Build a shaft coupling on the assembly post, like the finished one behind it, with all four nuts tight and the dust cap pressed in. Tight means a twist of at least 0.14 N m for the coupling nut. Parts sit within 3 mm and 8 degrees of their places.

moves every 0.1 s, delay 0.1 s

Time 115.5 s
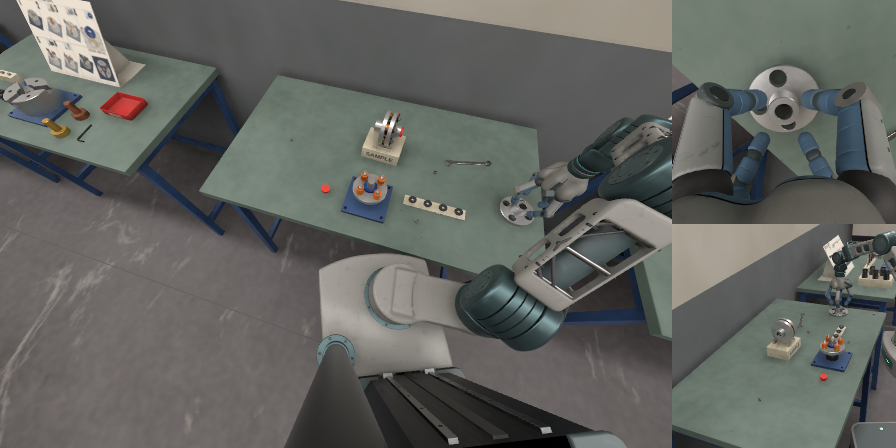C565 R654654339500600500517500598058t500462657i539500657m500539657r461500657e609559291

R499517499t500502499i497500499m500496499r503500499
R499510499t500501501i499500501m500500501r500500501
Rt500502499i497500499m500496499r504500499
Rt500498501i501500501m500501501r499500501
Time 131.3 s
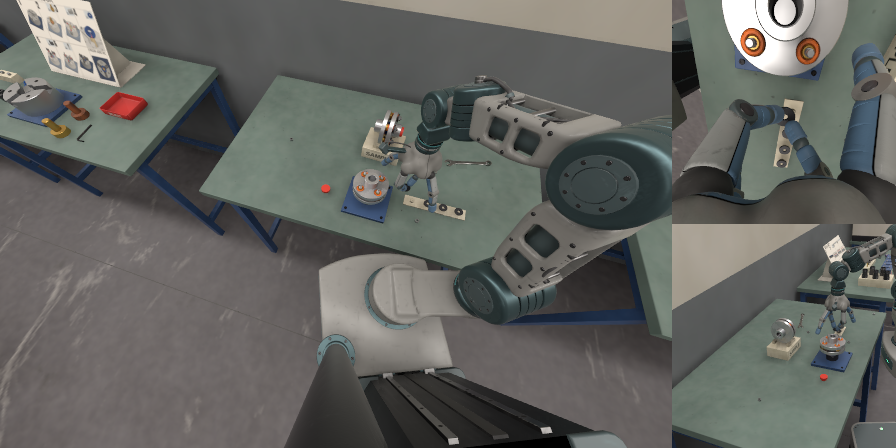C565 R552638347500600500583499557008t500487658i602500654m500514658r398500653e574544284

R455478492500510500500e491500500
R463488493500507500500
R474497494
R486501498
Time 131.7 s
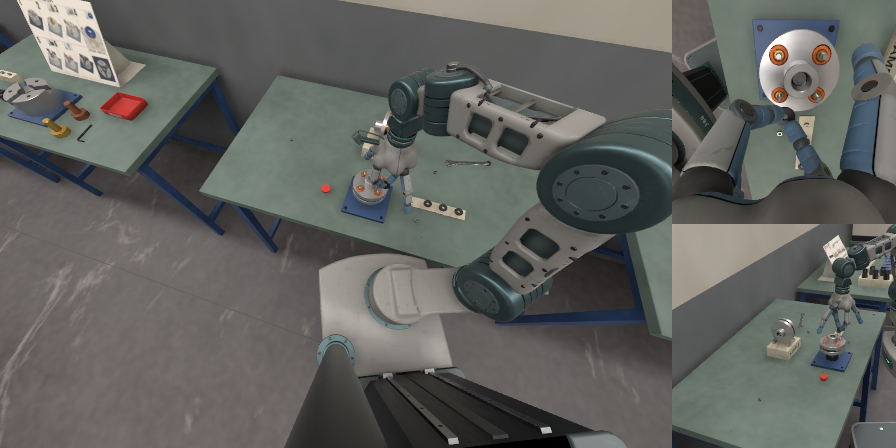C565 R534630344501600501589499546008t500487658i602500654m500514658r398500653e571544284

R496501499499500501500
R500500499
R501500500500500501500
hold
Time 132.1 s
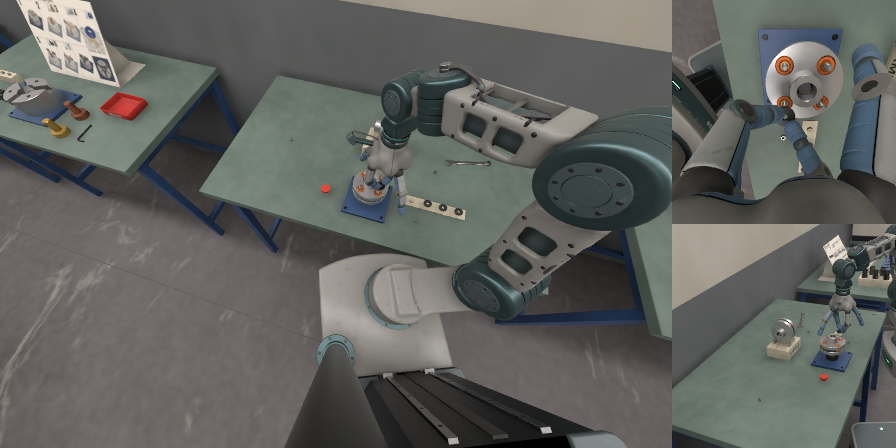C565 R532631343500600500589500546008t500487658i602500654m500514658r398500653e570544285

hold
R500503500
R499507501
R499509501
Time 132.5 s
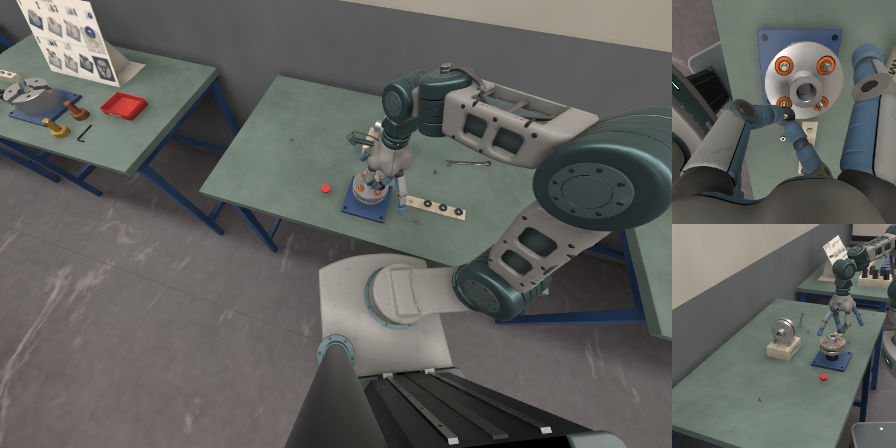C565 R532632343500600500589500546008t500487658i602500654m500514658r398500653e570544285

R499510501
R499510500
R499510500
R500511500
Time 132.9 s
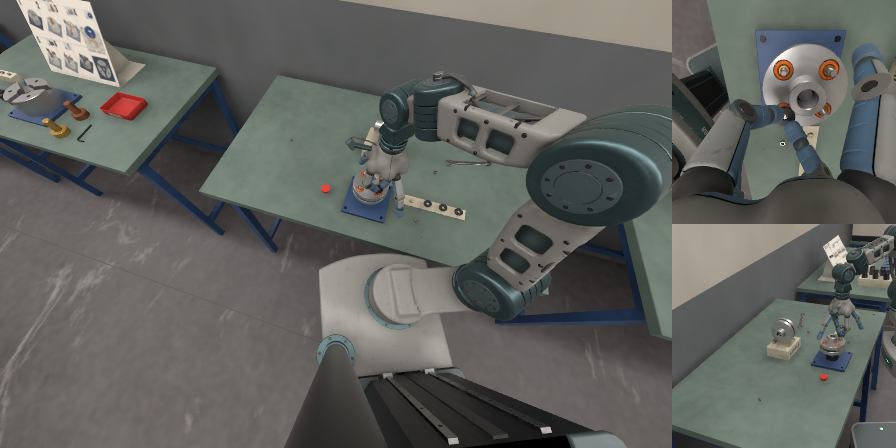C565 R532636343500600500589500546008t500487658i602500654m500514658r398500653e569545287

R500510500
R500506500
R500502500
hold
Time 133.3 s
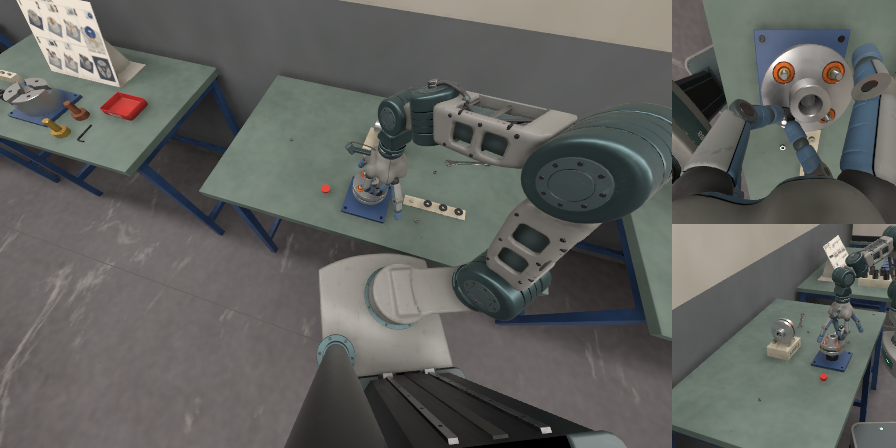C565 R532639343500600500589500546008t500487658i602500654m500514658r398500653e568545288

hold
Rt500505497i502500499m500493496r498500499
Rt500500499i510500494m500498498r490500494
Rt500494499i514500491m500504499r483500489
Rt500491500i514500490m500507500r483500488
Ri513500490m500508501r486500489
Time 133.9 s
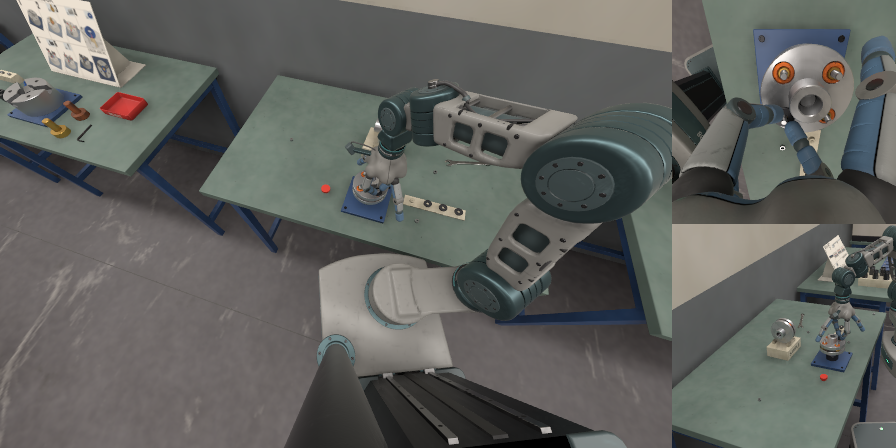C565 R532639343500600500589500546015t500483657i614500646m500517657r384500645e568545288

Ri509500493m500505501
hold
Ri504500497
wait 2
R500495500t500493500m500507500
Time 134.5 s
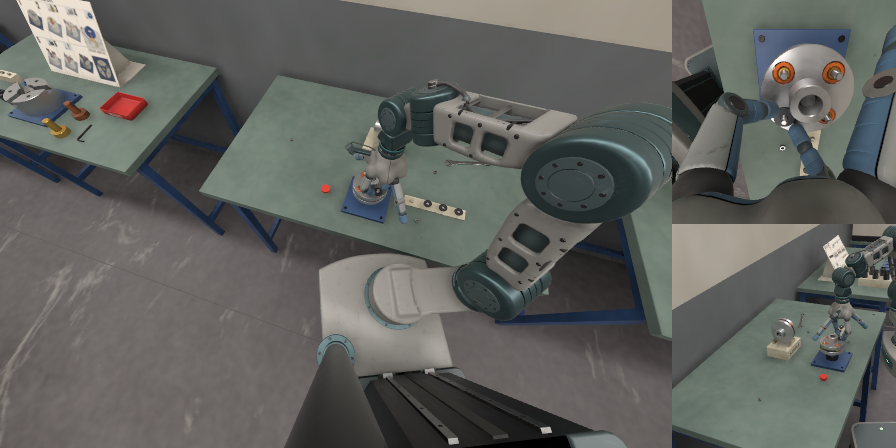C565 R532639343500600500589500546024t500478657i624500638m500522658r376500638e568545288

R500488500
R500482500
R502480500
R514484501
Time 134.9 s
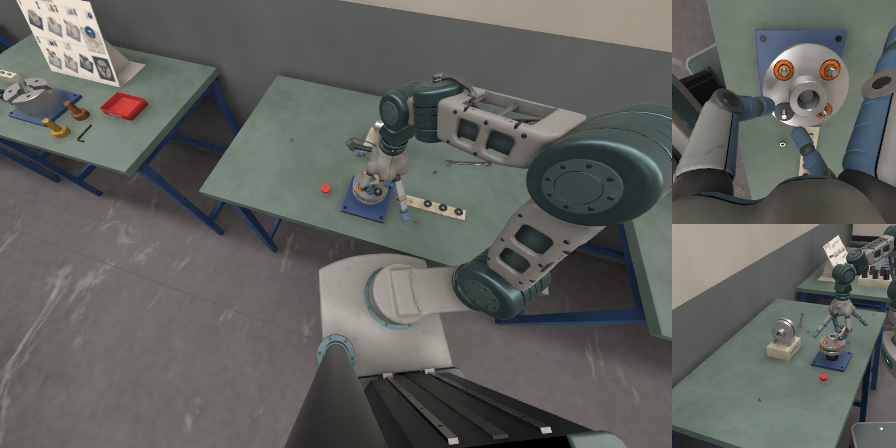C565 R532635343500600500589500546037t500472657i624500638m500528658r376500638e569545286

R529492502
R540505502
R545517502
R546524502
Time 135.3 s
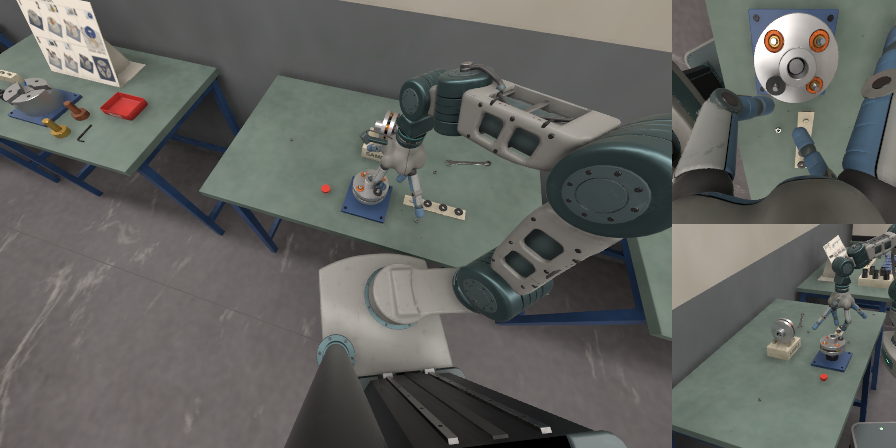C565 R545633344499600500589501546038t500471657i624500638m500528658r376500638e573544282

R546526502
R545527502
R543528502
R541529503
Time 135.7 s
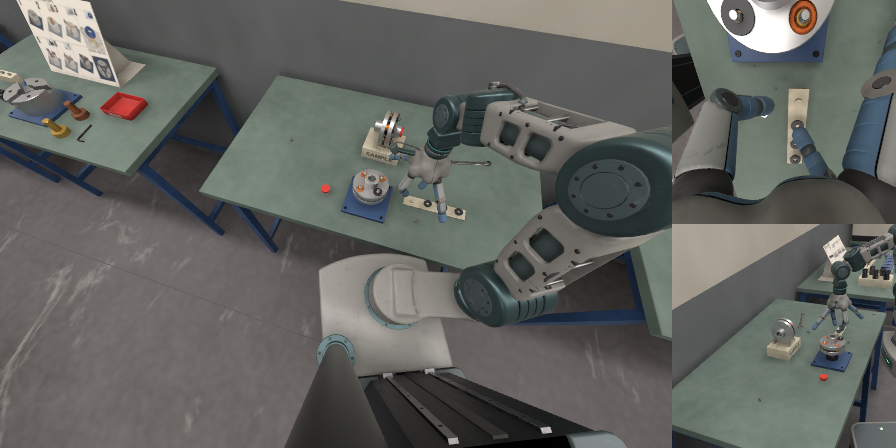C565 R564644345499600500589501546038t500471657i624500638m500528658r376500638e576545283

R537528502
R528524501
R517518500
R508510500
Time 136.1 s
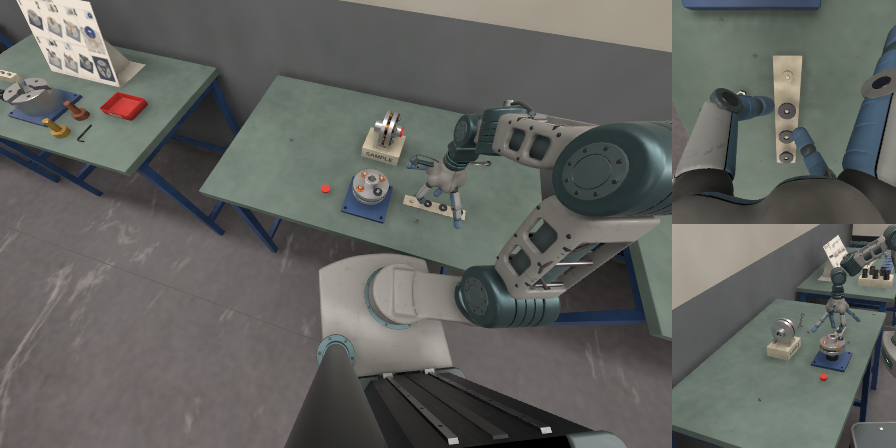C565 R577654345499600500589501546038t500471657i624500638m500528658r376500638e578546287

hold
hold
hold
hold
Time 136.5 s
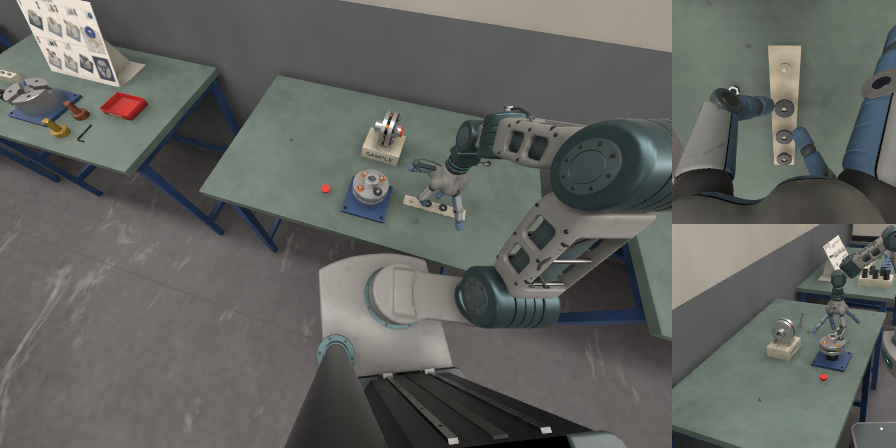C565 R579657345500600500589500546038t500471657i624500638m500528658r376500638e579547288

R499506501t500505500m500495500
R499511501
R499512501t500505500m500495500
R500510500t500501500m500498499
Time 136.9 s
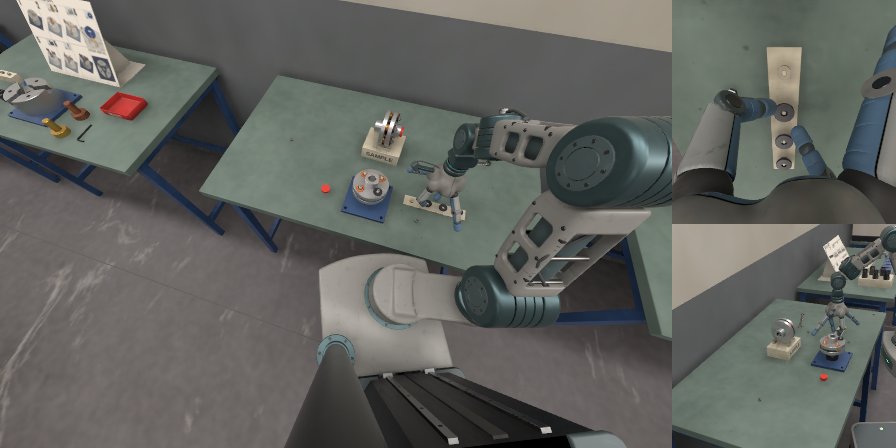C565 R579660346500600500589500546030t500475657i624500638m500525658r376500638e579548290

R500506500t500504498i498500502m500493497r503500503
Rt500502499i499500500m500497499r500500501
Rt500504499i497500502m500493498r504500504
Rt500503499i494500505m500495498r506500505
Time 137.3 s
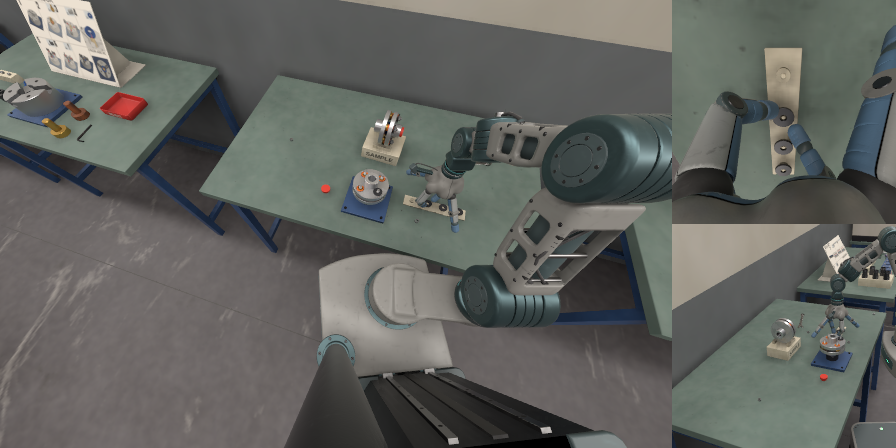C565 R579662346500600500589500546022t500479656i623500639m500520656r377500639e579548292

Rt500502501i502500499m500499501r498500498
Rt500502501m500500502
hold
Rt500503500m500498501r498500498
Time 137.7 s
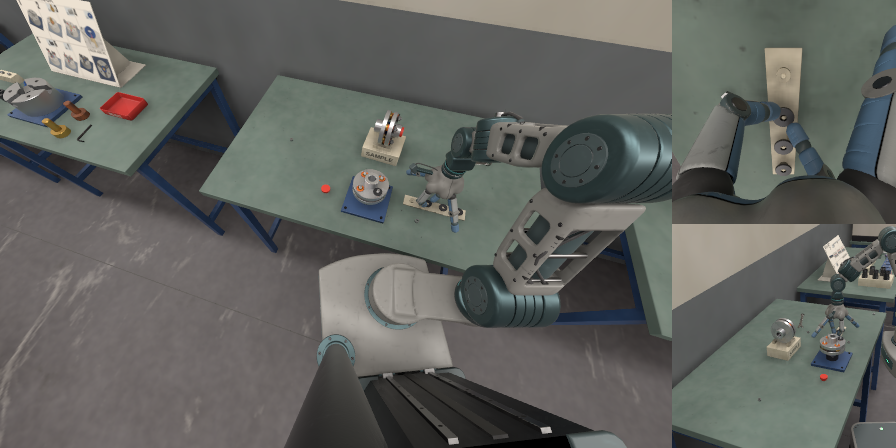C565 R579662346500600500589500546017t500482657i624500638m500518657r376500638e579548292

Rt500504501m500496501
Rm500496500
Rt500504500m500495500
Rt500506499m500494499
Rt500506500m500495500
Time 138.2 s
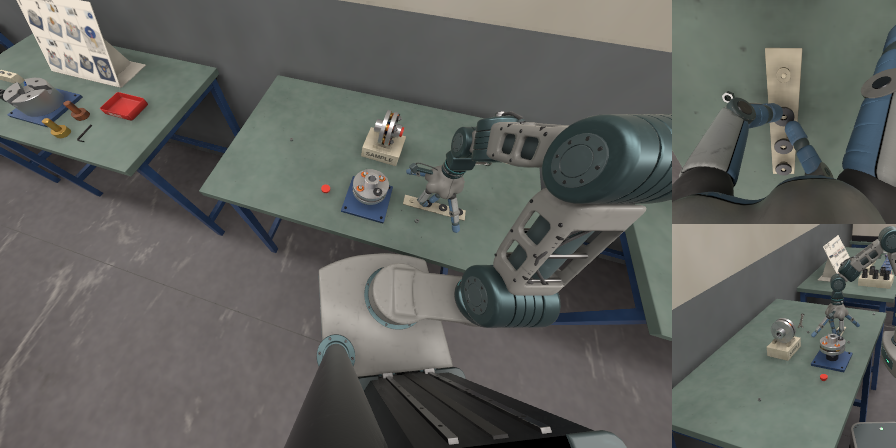C565 R579661346500600500589500546010t500485658i624500638m500514658r376500638e579548292

Rt500502499m500498499
Rt500504497i498500502m500493496r503500503
Rt500505496i494500505m500491495r507500506
Ri493500506
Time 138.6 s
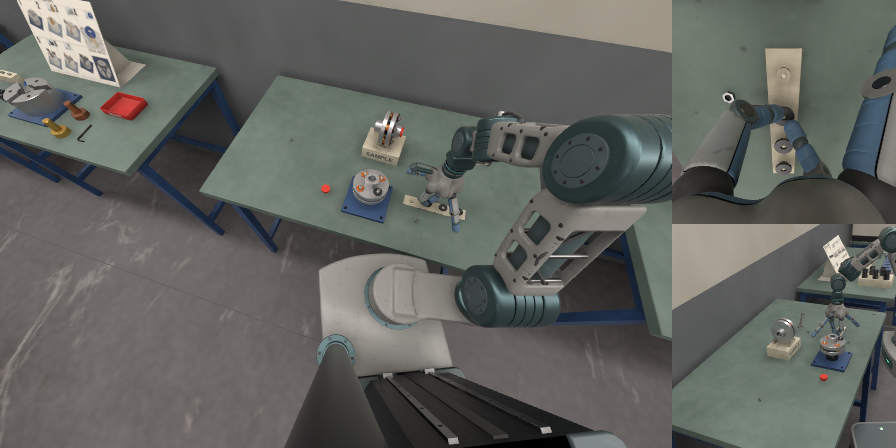C565 R579661346500600500589500546008t500486658i623500639m500513658r377500639e579548292

Ri493500506r507500505
Ri493500505r507500505
Ri493500505r507500505
Ri494500505r507500505
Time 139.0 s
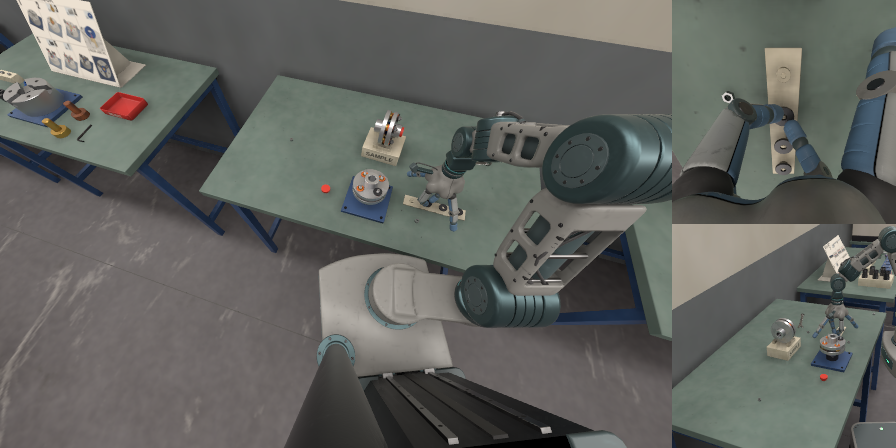C565 R579661346500600500589500546008t500486658i615500646m500513658r386500646e579548292

R500501499i493500505r507500505
R500496499i494500504r507500504
R499488500i499500501r507500504
R493475502i499500500
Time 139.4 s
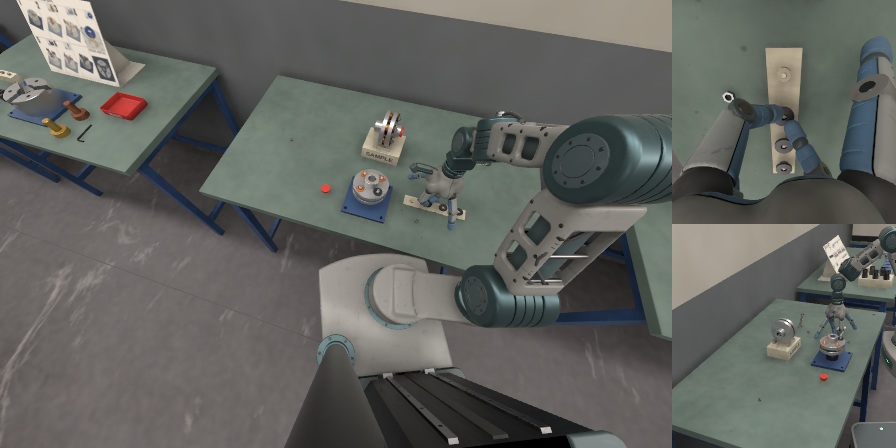C565 R579660345500600500589500546008t500486658i607500651m500513658r394500651e579548290

R485465504
R474462507i501500499
R464464510i497500501
R457469512i496500502
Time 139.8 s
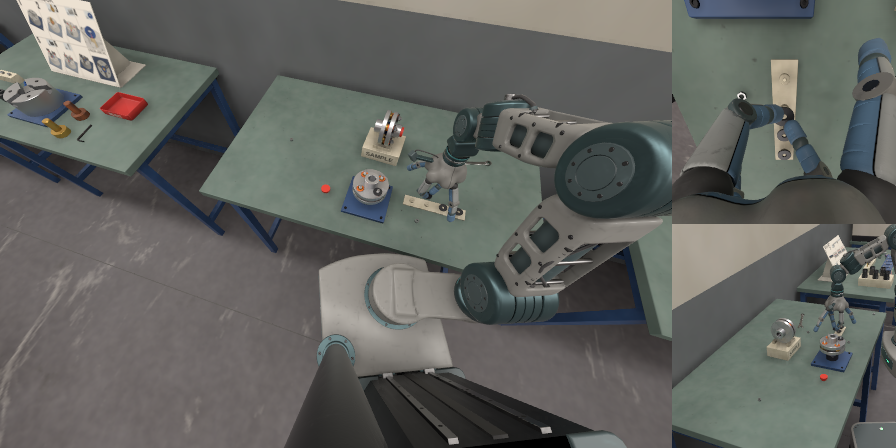C565 R573648347500600500589500546008t500486658i607500651m500514658r397500653e578545286

R454472513
R452476513i497500502
R452478513e487504515
R451480513
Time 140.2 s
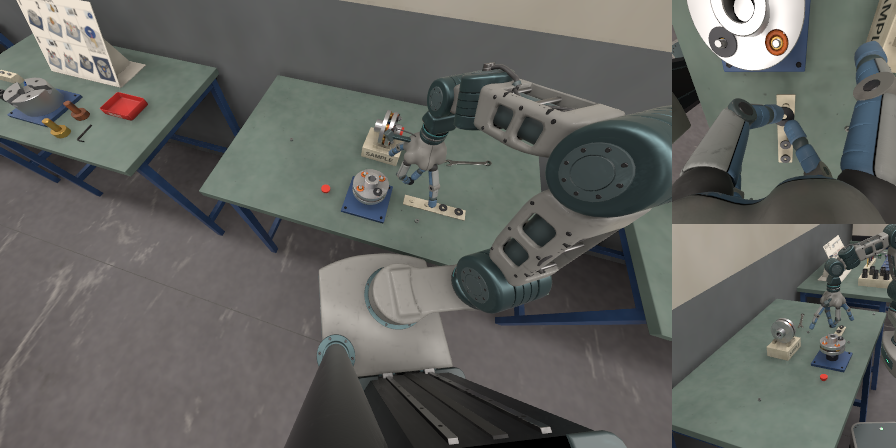C565 R551634353500600500589500546008t500486658i603500653m500514658r397500653e573544290

R451483513500500500500
R450488514
R453494513
R466503508
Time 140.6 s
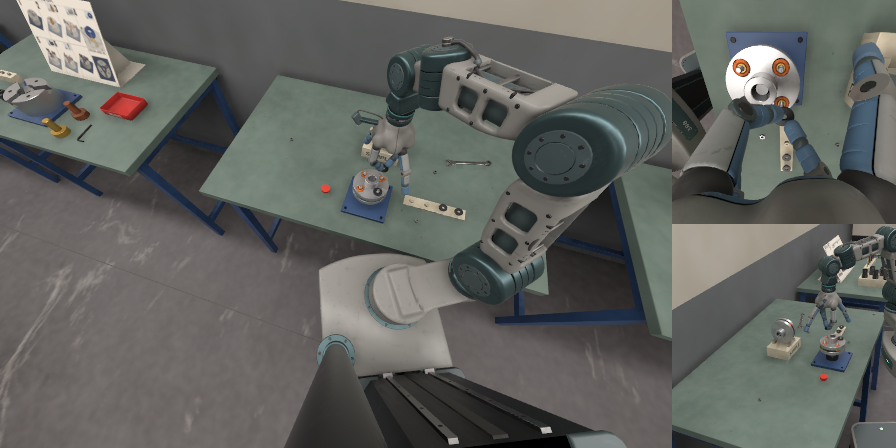C565 R533628358500600500589500545008t500486658i603500653m500514658r397500653e567546297

R481511505
R493509503
R498504501
hold
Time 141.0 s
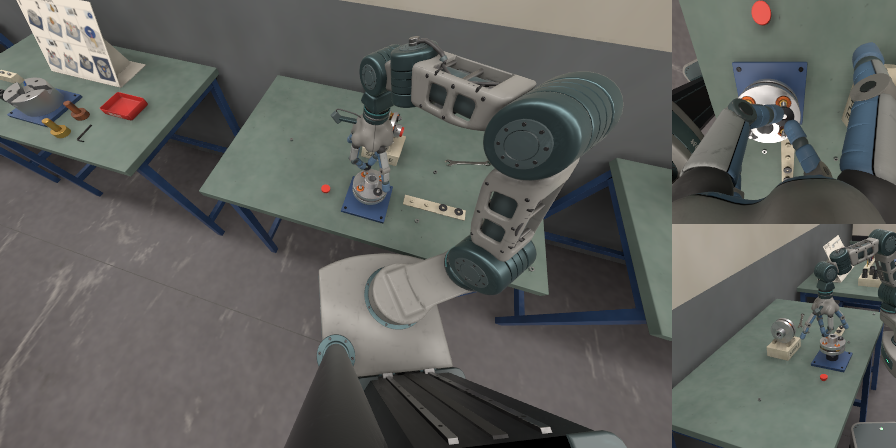C565 R523631361500600500589500545008t500486658i603500653m500514658r397500653e562547303

hold
R500503500
R500507499
R500509499
